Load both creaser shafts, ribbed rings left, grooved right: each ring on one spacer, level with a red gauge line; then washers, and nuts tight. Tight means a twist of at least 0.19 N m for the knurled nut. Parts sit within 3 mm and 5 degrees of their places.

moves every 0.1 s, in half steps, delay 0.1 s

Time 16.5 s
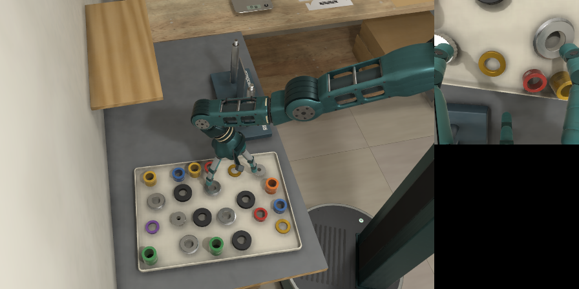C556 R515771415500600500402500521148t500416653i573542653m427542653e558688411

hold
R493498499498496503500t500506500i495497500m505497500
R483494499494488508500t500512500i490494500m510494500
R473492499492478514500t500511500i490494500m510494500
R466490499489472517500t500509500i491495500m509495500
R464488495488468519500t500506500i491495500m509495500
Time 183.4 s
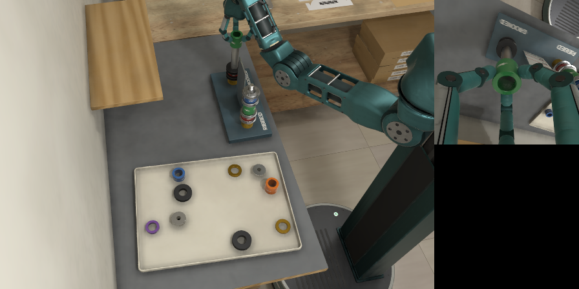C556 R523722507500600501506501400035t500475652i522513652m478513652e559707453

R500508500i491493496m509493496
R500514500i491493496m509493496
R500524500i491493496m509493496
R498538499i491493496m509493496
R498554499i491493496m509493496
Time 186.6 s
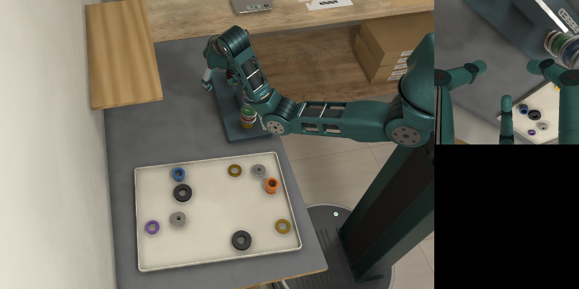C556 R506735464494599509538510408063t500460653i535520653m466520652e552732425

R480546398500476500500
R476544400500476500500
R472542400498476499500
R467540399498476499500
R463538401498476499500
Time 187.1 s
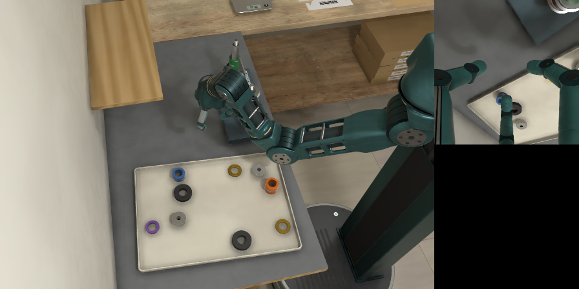C556 R499747436493599508558510419063t500460653i535520653m466520652e554742408

R460540401498476496500
R458540404496478495500
R457540406495478496500
R455540405495478496500
R457538406495480494500
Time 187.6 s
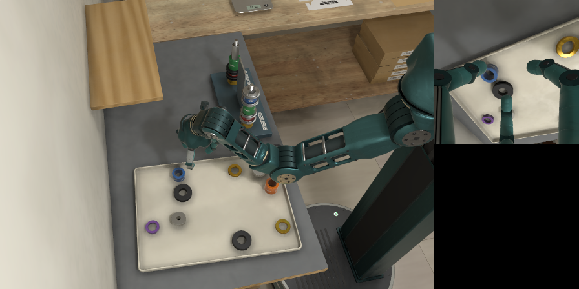C556 R488758410496600504574506433063t500460653i535520653m466520652e554743395

R460536411495482494500
R468528427495486496500
R479518448496492499500
R491508475497496500500
hold
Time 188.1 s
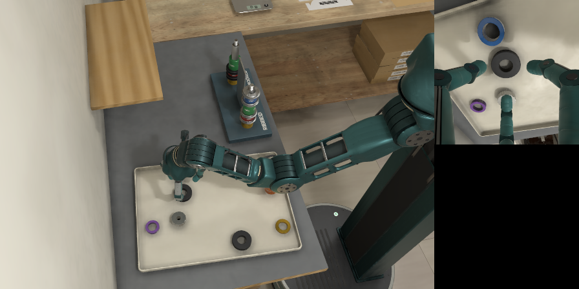C556 R481765393500600501581500441063t500460653i535520653m466520652e552740388

hold
hold
R499518502
R499534502
R500544503
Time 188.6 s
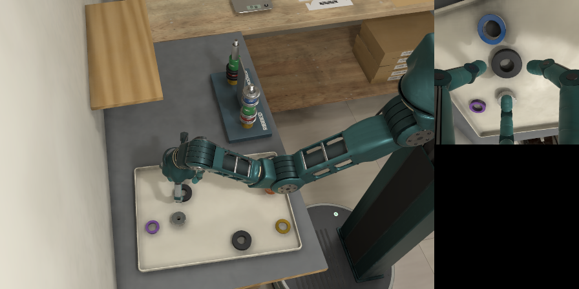C556 R481768394500600500581500441063t500460653i535520653m466520652e553742388

R500542503
R499540502
R500534500
R500520500
R500506500500500500500
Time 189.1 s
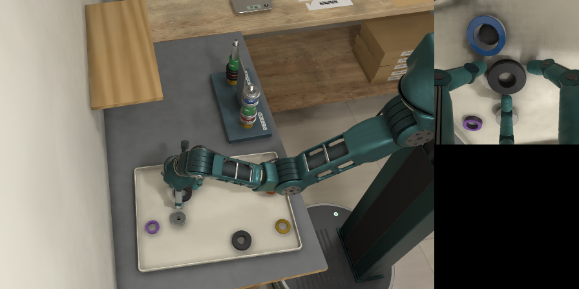C556 R481777394500600500581500441063t500460653i535520652m466520652e556745389

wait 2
Rt500506500i495497500m505497500
Rt500511500i490494500m510494500
Rt500506500i496497500m504498500
Rt500504499i495497499m505497499
Rt500506498i491495497m509495497
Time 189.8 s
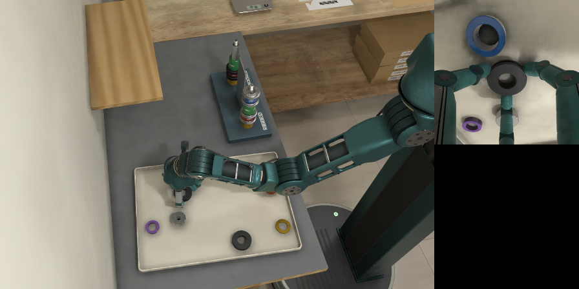C556 R481777394500600500581500441051t500467653i530517653m471517652e555745389

Rt500508497i488493496m512493496
R500494500t500508497i489494496
R500484500
R500468500m510494496
R501452498
R500446497
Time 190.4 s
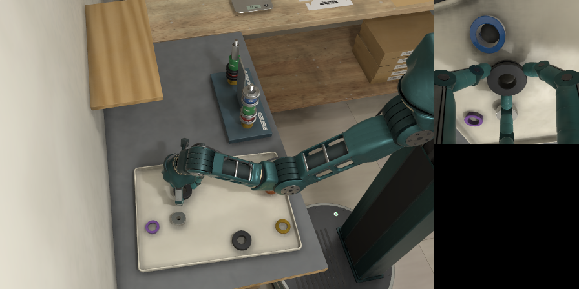C556 R481773394500600500581500441050t500467652i529517652m471517652e555744389

R500454497
R500470500
R500486500
hold
hold
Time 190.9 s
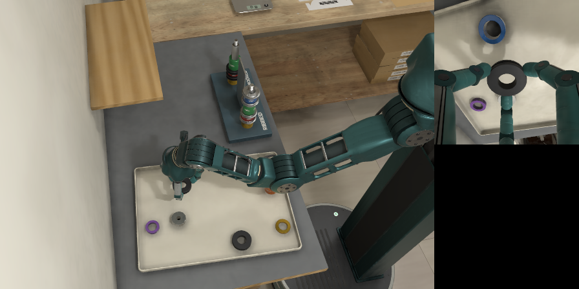C556 R481764394500600500581500441050t500467652i529517652m471517652e551740388

hold
R510490523502504501500
R519480550502510504500
R531472574504514505500
R537466589505518506500
R541464595504520505500
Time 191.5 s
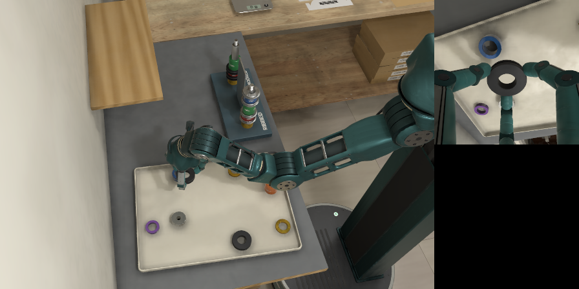C556 R485759405497600502576504435050t500467652i529517652m471517652e553743394

R542464596505522504500
R541466595503524502500
R538464595503524502500
R535462595503524502500
R531462597502524501500
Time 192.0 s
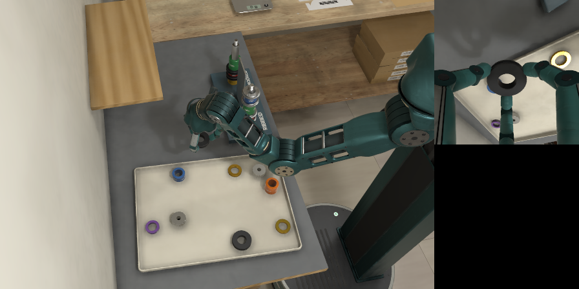C556 R496750431493600506561509421050t500467652i529517652m471517652e554742407

R528462600500526500500
R527462599500526500500
R524462600500524500500
R523462601498524499500
R524460600498524499500
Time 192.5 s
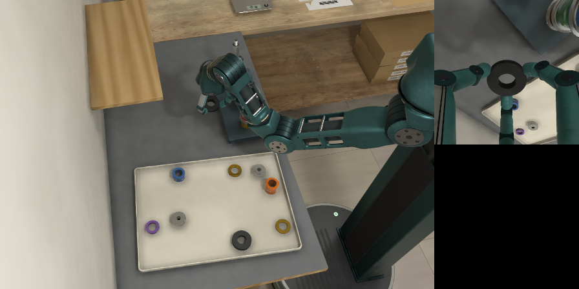C556 R503740458495600507541509409050t500467652i529517652m471517652e552733423

R525458598498524499500
R527456596497524498500
R531456594497524498500
R533456594497522498500
R539456593496522499500
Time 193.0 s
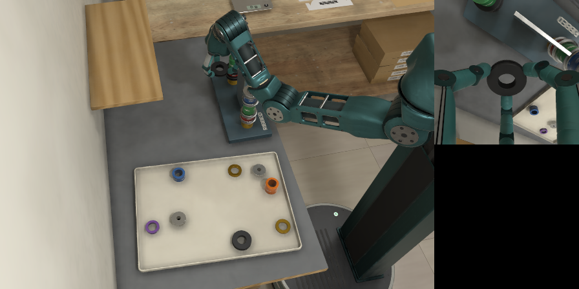C556 R511728484498600504519505402050t500467652i529517652m471517652e553718441

R544460590496522499500
R546468581496520499500
R538488565497516500500
R527510544500512500500
R514532521
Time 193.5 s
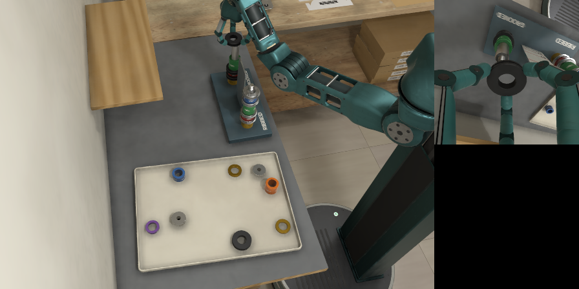C556 R522722505500600500502500400050t500467652i529517652m471517652e559707453

R504542505500502500500
R501530498
hold
hold
R500500500
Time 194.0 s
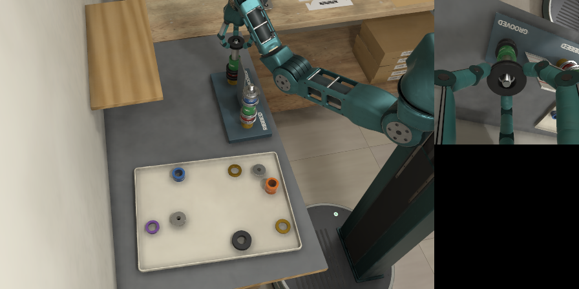C556 R523728507500600500500500400050t500467652i529517652m471517652e560711452

R498504499
R498508499
R498512499
R498520499
R498528499m510493497
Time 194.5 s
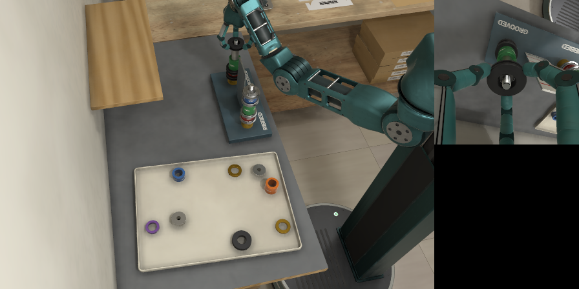C556 R522730507500600500500500400050t500467652i529517652m471517652e560713452

R500542500m510493497
R500550500m510493497
R500546500m510493497
R501532498m510493496
R501518498m510493496
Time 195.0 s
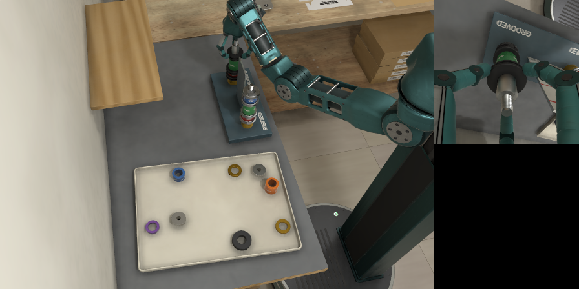C556 R522741507500600500500500400050t500467652i529517652m471517652e562720450

Rm510493496
R498500499m510493497
Rm509493497
Rt500506499i493495498m507494498
R500496500t500502499i497498499m503498499
R500490500t500499500i501500500m499500500
